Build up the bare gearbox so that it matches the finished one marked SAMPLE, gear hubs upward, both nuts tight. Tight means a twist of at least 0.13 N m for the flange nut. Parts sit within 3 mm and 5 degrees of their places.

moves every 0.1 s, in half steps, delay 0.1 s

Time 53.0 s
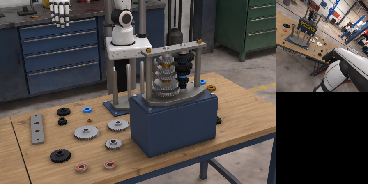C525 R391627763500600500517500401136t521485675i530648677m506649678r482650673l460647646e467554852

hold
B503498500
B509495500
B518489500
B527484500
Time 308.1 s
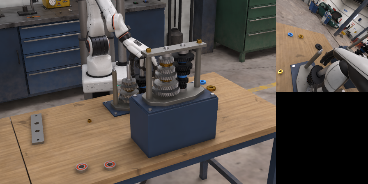C525 R500674682501600500592499460092t522510677i534622678m509623678r486558593l469556584e429576780

R497420500
R497414500
R499414499
R497428497
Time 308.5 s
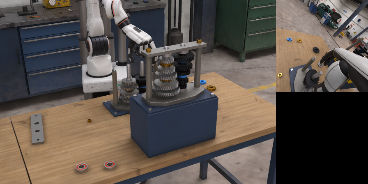C525 R499657682501600499592499460092t522510677i534622678m509623678r486557594l470555585e427577785

R497458497
R497486500
hold
hold
R525496508t500503500i500497500m500496500
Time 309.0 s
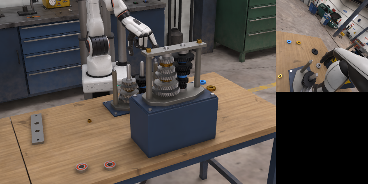C525 R499649682500600500592499460092t522510677i534622678m509623678r486557594l470555585e427578786

R551494518501502499500t500508500i500492500m500491500
R570494527500504500500t500503500i500499500m500498499
R577494531500504500500t500515499i499493499m499493498r500501497l500501498
R581496532499504499500t500503500i500496500m500495500r499500500l500501500
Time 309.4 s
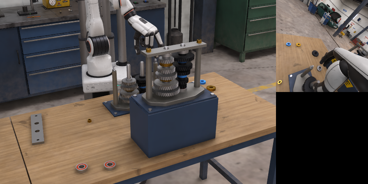C525 R509649685500600500591500458080t522515677i534617678m509617678r486557594l470555585e425577784

R583500533500506497500t500503500i500495500r500500501l500500501
R584506534500508497500t500505500i500496500m500498500r500500501l500500501
R586510533500508497500t501519497i499491499m500493498r500500496l500500497
R584516532498508496500t500499500i501500500m500499500r499500500l501500500
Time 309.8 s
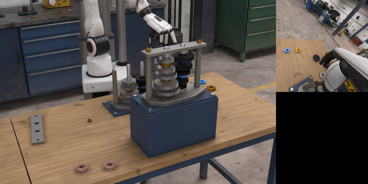C525 R527649692499600501589501454068t522522677i533612678m509612678r486557594l470555585e425576778

R581522532498508496500i501503501m500502501r500500501
R583526533500508497500l500500502
R583526533500508497500i500501500
R581526532500506497500
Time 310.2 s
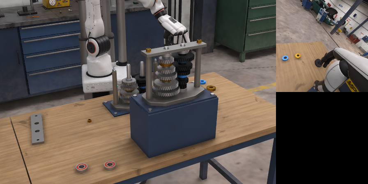C525 R546654699499600500586501448068t521522677i534612679m509612678r486557593l470555585e432576770

R578526532500506497500
R581528532500508497500
R580530530500508497500
R578534532500506497500
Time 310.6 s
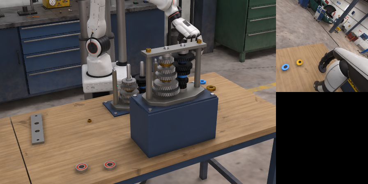C525 R564660706499600501583501444069t521521677i534611678m509612678r486557594l469556585e443576764

R576540532500506497500
R570548530500506497500
R564558524500504497500
R555566522498502496500
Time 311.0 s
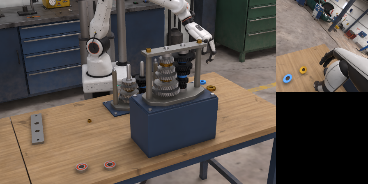C525 R581669712499600501580501439069t522521677i534611678m509612678r486557594l469556585e457579761

R547574520
R536578516500502497500
R529582512
R522582509
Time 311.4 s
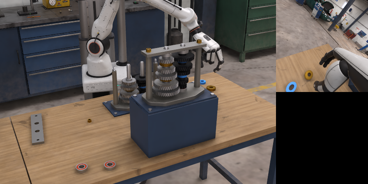C525 R592684716500600501579501438069t522521677i534611678m509612678r486557594l469556585e470584759

R513576506
R506564502
R501554501
R500540500
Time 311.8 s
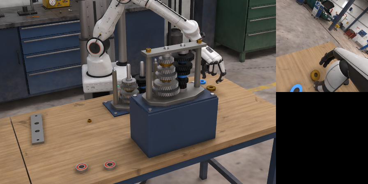C525 R596701718500600501578501438069t522521677i534611678m509612678r486557594l469556585e478588757

R497526500
R497514500
R497504500
hold
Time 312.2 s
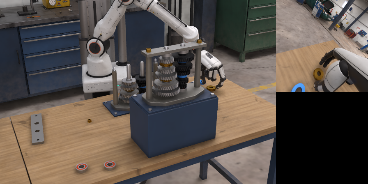C525 R596708718500600501578500438069t522521677i534611678m509612678r486557594l469556585e481590757

hold
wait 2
R500504497
R500510494
R498514496
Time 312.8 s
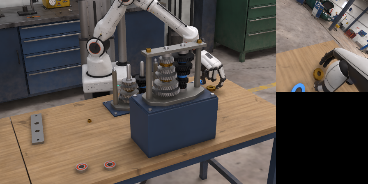C525 R596708718501600500579500438069t522521677i534611678m509612678r486557594l469556585e481590757

R496512499
R497510500
R499508499
hold
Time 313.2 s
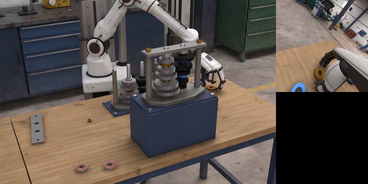C525 R596711717501600501578500438069t522521677i534611678m509612678r486557594l469556585e482591756

R497502500
R499502501
R499502501
R499502501
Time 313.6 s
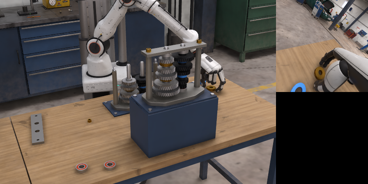C525 R596712717501600500579500438069t522521677i534611678m509612678r486557594l469556585e483591756

hold
R497502500
hold
hold
Ri499501500
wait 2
Rt500506500i500494500m500495500
Rt500512500i501488500m500489500
Rt500512500i501488500m500488500
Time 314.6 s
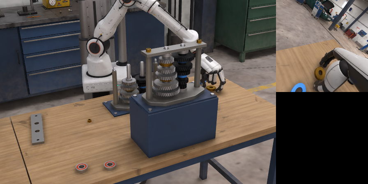C525 R596712717501600500579500438068t521522677i533611678m509611678r486557594l469556585e483591756

R497500500t500511500i500488500m500488500
Rt500511500i500494500m500495500
Rt500500499i500499500m500499500
Rt501513497i499494498m500494498r500500498l501500498
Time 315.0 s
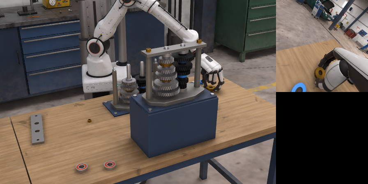C525 R596712717501600501578500438045t521531677i534597679m509598678r486557594l469556585e483591756

Rt502527493i498487496m499487495r500500496l501500496
Rt503537489i498482495m499482493r500500496
Rr500500496l501501496
Rt503537489i498482495m500482494r500500496l501501496
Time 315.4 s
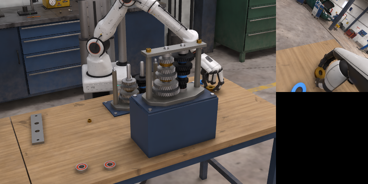C525 R596712717500600501579500438042t522533676i534596678m508597677r486557590l470556581e483591756

R499496501i497482495r500501496
R500494500r500501496l500501497
R500490500r500501496l500501497
R499486499
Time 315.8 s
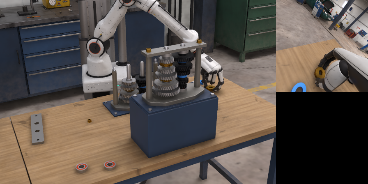C525 R596712717500600501578500438042t521533676i534596678m509597678r486558585l470557577e483591756

R499478499r499501497l500501497
R499470499
R496456499r499502498l500501498
R491440498
